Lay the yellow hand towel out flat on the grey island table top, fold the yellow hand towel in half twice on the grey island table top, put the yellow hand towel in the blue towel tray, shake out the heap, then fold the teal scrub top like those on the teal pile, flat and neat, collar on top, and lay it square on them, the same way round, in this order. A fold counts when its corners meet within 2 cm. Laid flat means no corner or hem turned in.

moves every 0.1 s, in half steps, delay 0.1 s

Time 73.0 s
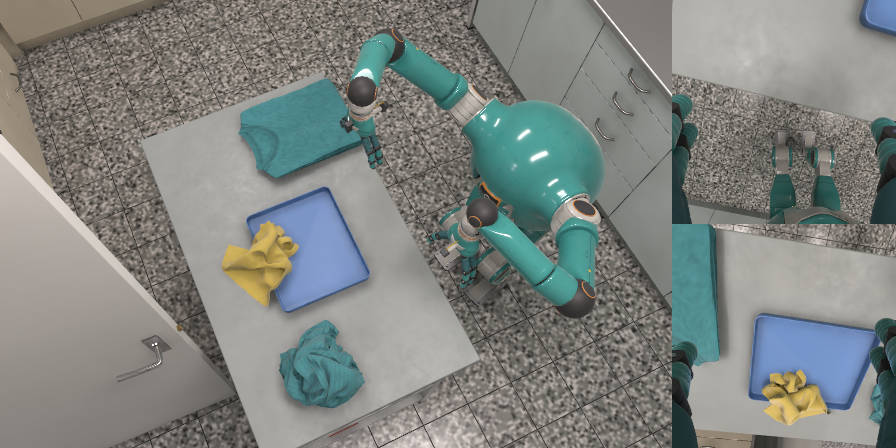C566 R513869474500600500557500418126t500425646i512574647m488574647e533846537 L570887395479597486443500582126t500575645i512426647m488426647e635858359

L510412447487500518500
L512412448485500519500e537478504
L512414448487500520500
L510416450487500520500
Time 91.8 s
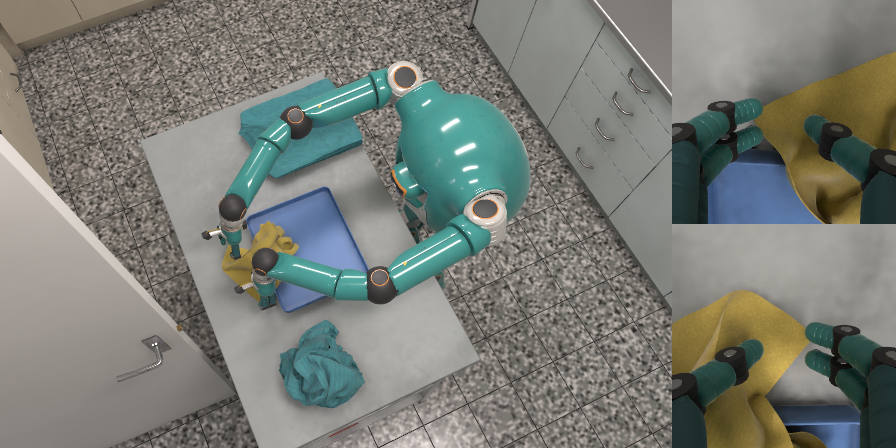C566 R417938428481598492460500592023t500480644i512520645m488520645e470874494 L441938390484598493460500592025t500520644i512478646m488478646e522872374

R500528500t500507498i500494499m500494499 L500526500t500493498i500506499m500506499
Rt500495503i500503502m500503502 L499514499t500486494i500512496m500512496
R499502501 Lt500504502i500499501m500499501
R499500501t500495502i500503501m500503501
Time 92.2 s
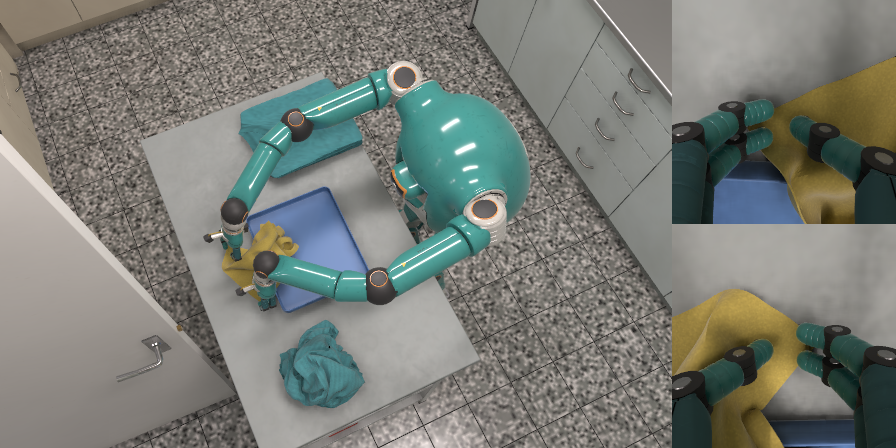C566 R417942428481598492460500592018t500482644i512518646m488518646e470876494 L441942390484598493460500592005t500509641i512487643m488487643e522874375

hold
Rt500499500
R500502500 L500502500
R500504500 L500504500
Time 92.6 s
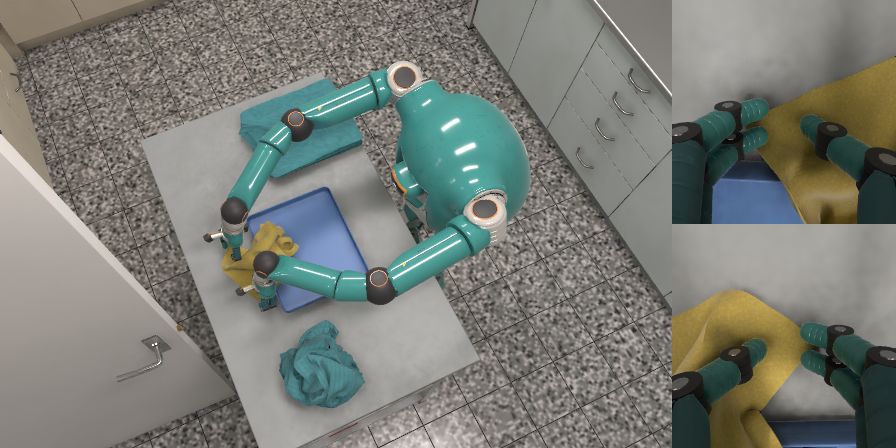C566 R417942428481598491460500592024t500479646i512520647m488520647e470876494 L441942390483598493460500592023t500521646i512481646m488481646e522874375

R497506500 L500506500
R499506499 L499506499
R499506499 L499506499
R500506500 L500506500
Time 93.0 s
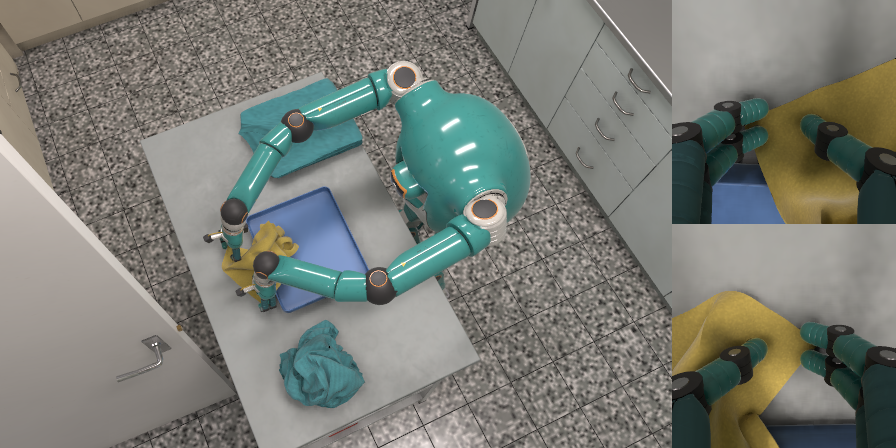C566 R416943428481598492460500592024t500479646i512520647m488520646e470876494 L441943390483598493460500592023t500521646i512481646m488481646e522875375

R500506500 L500506500
L497506500
Rm500501501 L497508500
R500508497 Lm500499501
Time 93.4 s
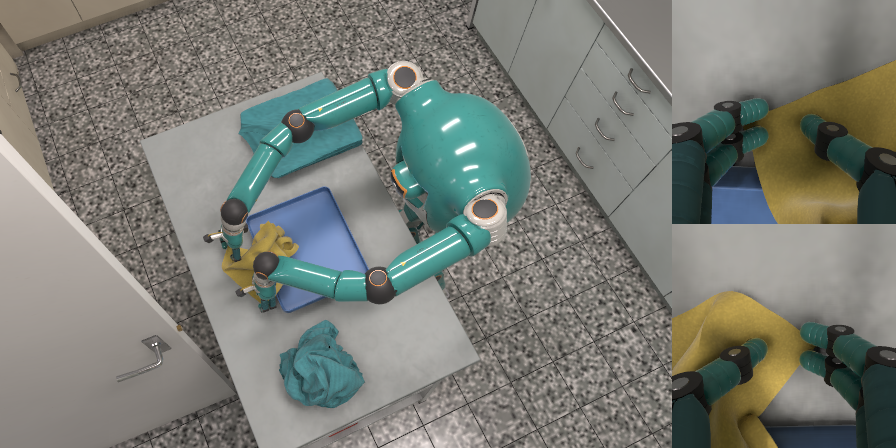C566 R416943428480598492460500592023t500479646i512520647m488519646e470877493 L441944390483598493460500592023t500521646i512481646m488481646e522875376

Rm500502501
hold
R500506500
Lm500498502
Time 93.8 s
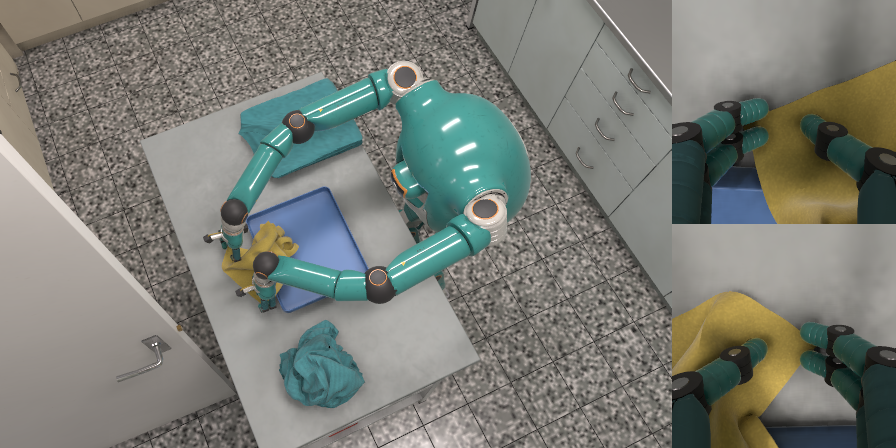C566 R416943428480598492460500592024t500479646i512520647m488520646e471877493 L441944390483598493460500592023t500521646i512481646m488481646e522875376

Rm500502502
hold
Rt500501500i500499500m500502501 Lt500499500m500499501
Rt500507498i500495499m500497500 Lt500495499i500503500m500502500
Rt500511496i500492497m500494498 L500506500t500491497i500506498m500506498
R500508497t500512496i500491497m500492498 Lt500488495i500509497m500509497
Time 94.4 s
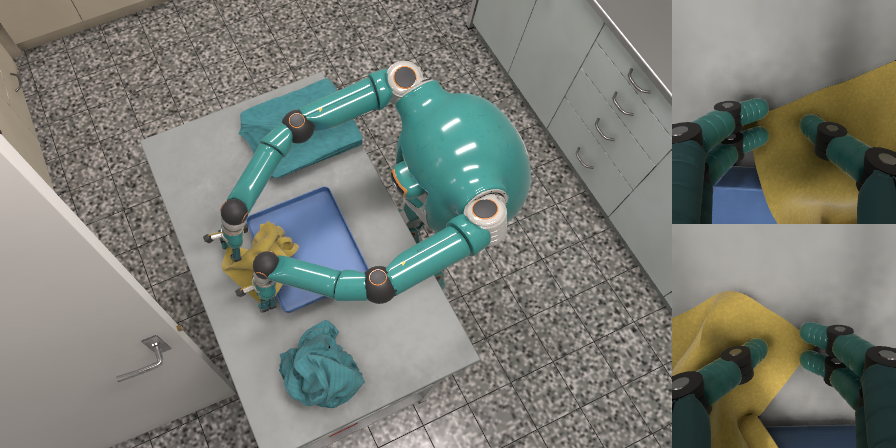C566 R416943428480598492460500592018t500482645i512518646m488518646e470877493 L441943390484598492460500592020t500518645i512482646m488481646e522875376

Rt500510496i500492497m500492497 Lt500502501i500499501m500498501
Ri500494499m500495499 L499504499500500500500t500500501i500501501m500500501
Rt500491504i500506503m500506503 L499504499t500495499i500504499m500502500
R500504500m500509505 L500506500t500491497i500507498m500504500
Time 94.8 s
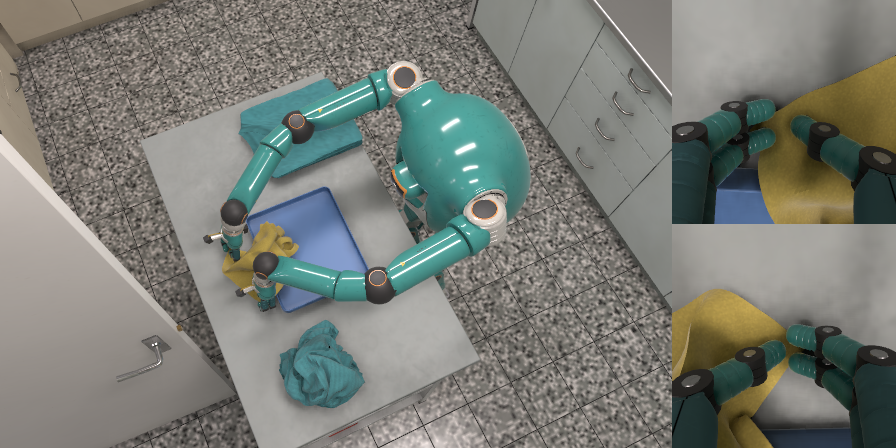C566 R416944428481598492460500592000t500494641i512509643m488510643e471877493 L441944390484598493460500592011t500514644i512485646m488487644e522875376

R500502500m500510505 L500500500
R499502501i500503501m500510505 Lt500496499i500504499m500503500
Rm500510504 Lt500497500m500503500
Rm500510504 Li500503500
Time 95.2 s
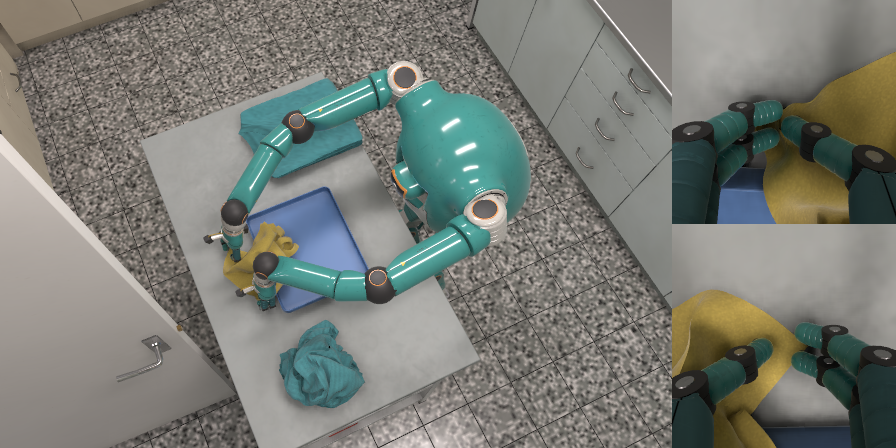C566 R416943428481598491460500592015t500483645i512516647m488513646e471877493 L441944390484598493460500592000t500506642i512492644m488490644e522875376

Rm500510503 Lt500497499m500504499
Lt500498499m500503499
Rm500509503 Lt500500501i500501500m500502500
Lt500501501i500499500m500500501
Lt500502502i500498501
Rm500508502 Lt500502501
R499510501506500500500 Lt500502501m500499500
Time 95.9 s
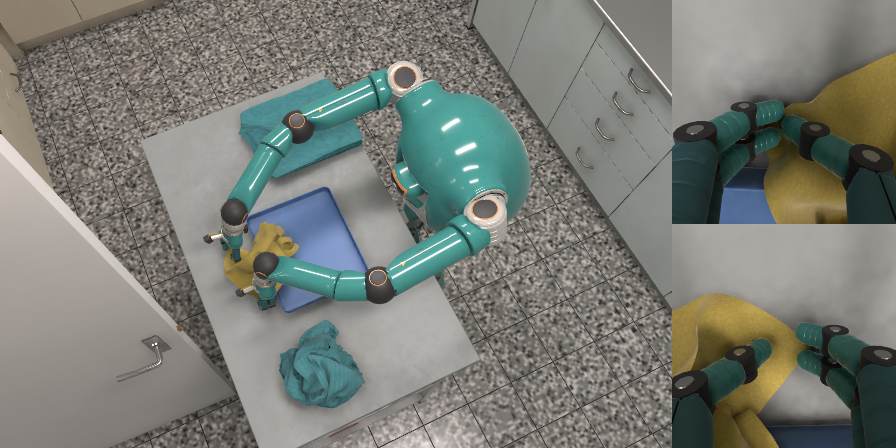C566 R416943428481598491460500592017t500483646i512516647m488517647e471876493 L441944390484598493460500592000t500508644i512491645m488490645e522875376

R499512499513500501500 Li500499501m500499501
R501512496517500502500 Lm500498501
R501510496517500502500 Lt500501501
R500510500513500501500m500506502
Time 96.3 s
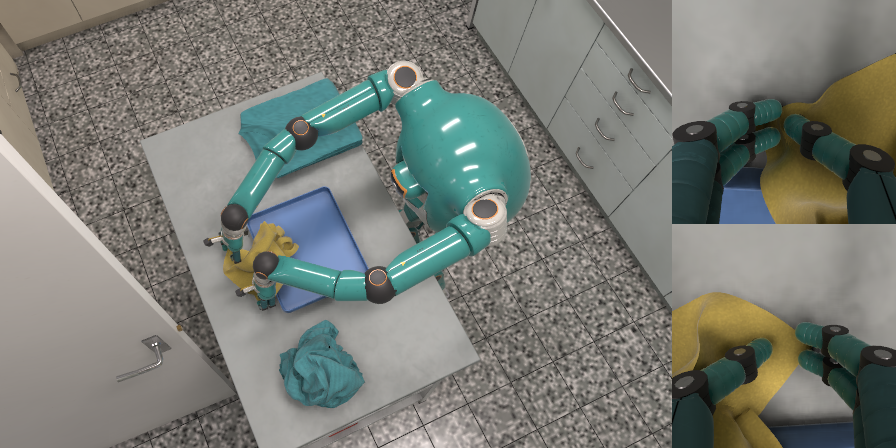C566 R417944427480598500460492591017t500484645i512516647m488519647e475877483 L441944390484598493460500592002t500509644i512490646m488490645e522875376

R499510501t500498501m500503501
Rt500497501m500499500
R500508503m500495499
Rt500496501m500494498 Lm500499501
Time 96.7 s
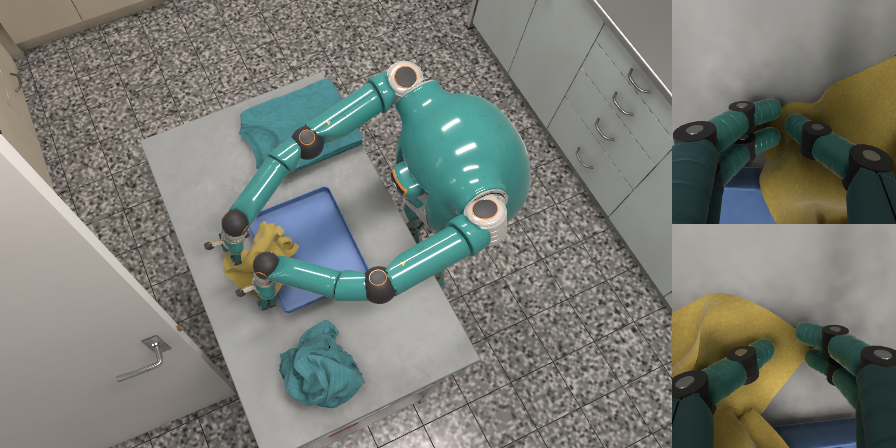C566 R417944427479598503460488591018t500484645i512516647m488523649e477878481 L441944390484598493460500592002t500509645i512490646m488490646e522875376

Rt500496502
Rm500497499
Rt500496502
R499510501
Rt500495502
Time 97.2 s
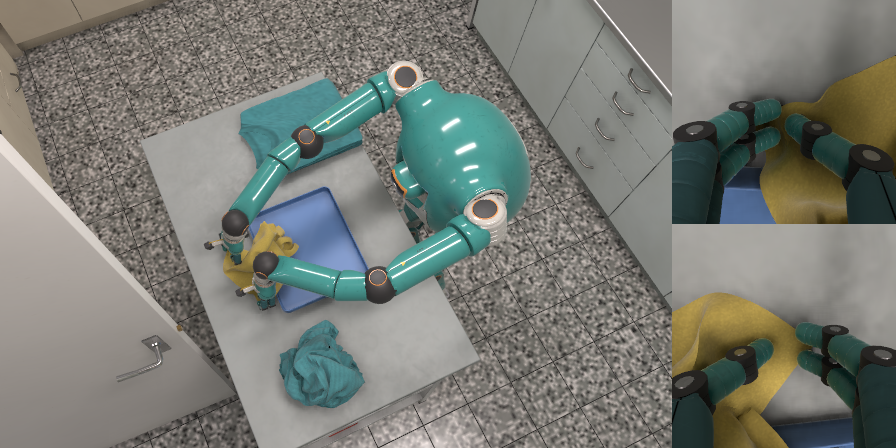C566 R417943427479598504460488591016t500484645i512516647m488517647e477877481 L441944390484598493460500592002t500509645i512490646m488490646e522875376

hold
Rt500499502i500498500m500497500
Rt500502500i500497499m500497499
Rt500510496i500491497m500491497
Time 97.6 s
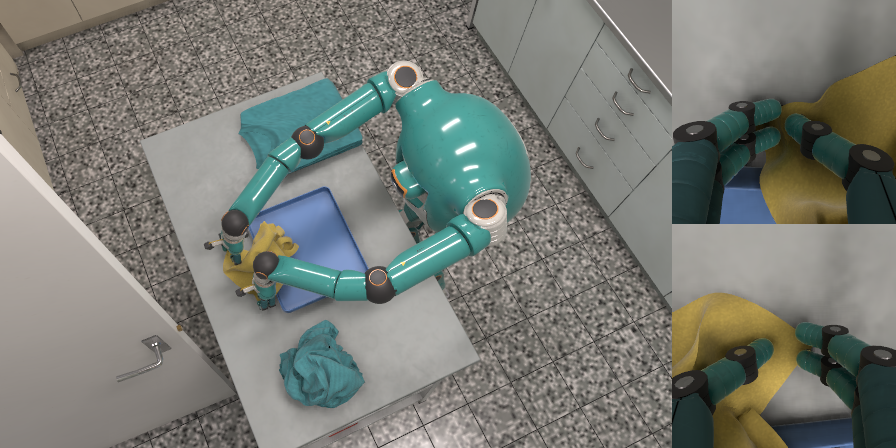C566 R417943427479598503460488591015t500484645i512516647m488516647e477877481 L441943390484598493460500592002t500509645i512490646m488490646e522875376

R500508503t500516493i500486495m500487495
R500506503
R499504501t500512494i500489496m500489496
R500506500t500507498i500494498m500493498
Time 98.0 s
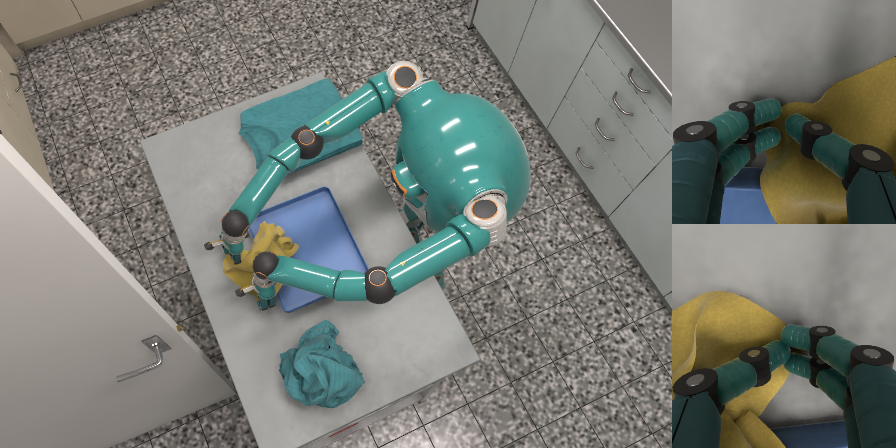C566 R416944427479598504460488591000t500497640i512505643m488505643e477878481 L441944390484598493460500592002t500509645i512490646m488490646e522875376

R500506500t500489506i500508504m500508504
R500508500t500491506i500506504m500507505
Rt500492504m500508504
Rt500495503i500501501m500505504
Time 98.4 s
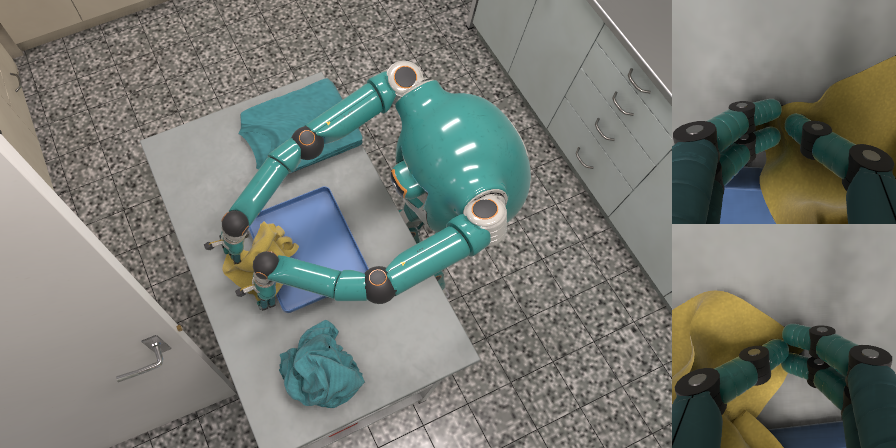C566 R416944427479598504460488591000t500494643i512510646m488506644e477878480 L441943390484598493460500592002t500509645i512490646m488490646e522875376

Rt500499501i500497499m500503502
Rt500504499i500493497m500499500
Rt500514493i500486493m500491496
R500510500t500523485i500479489m500483491
Rt500525483i500479488m500480490
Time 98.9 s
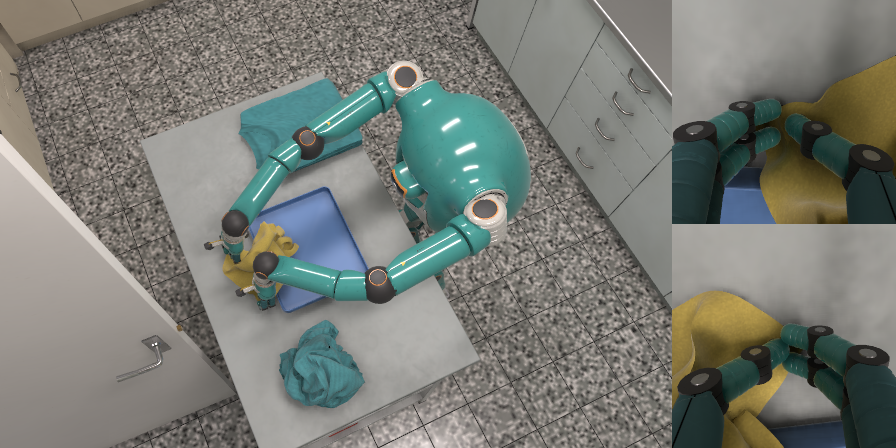C566 R416944427479598504460488591000t500496643i512505644m488505644e477878480 L441944390484598493460500592002t500509645i512490646m488490646e522875376

Rt500522484i500481489
Rt500521485i500482490
R499502499 L499502499
hold
hold
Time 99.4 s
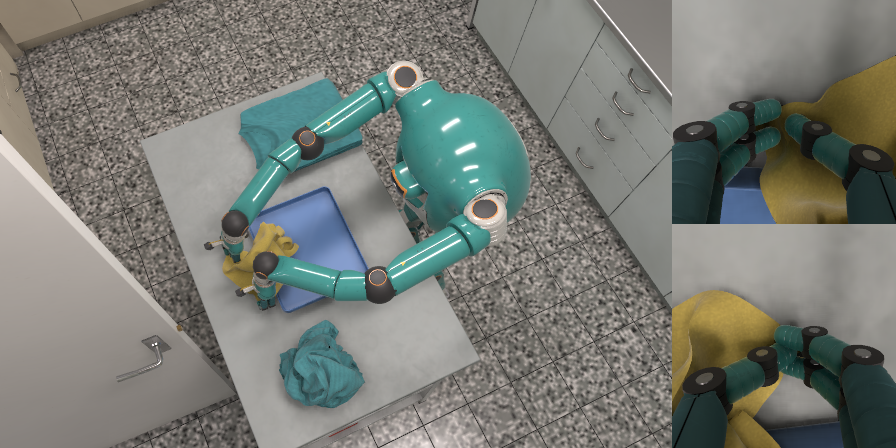C566 R416944427479598504460488591000t500500640i512501643m488502642e478878480 L441944390484598493460500592002t500509645i512490646m488490646e522875376

R500502500
hold
Rm500483491 Lt500494498i500505499m500503499
Lt500483491i500513494m500512495
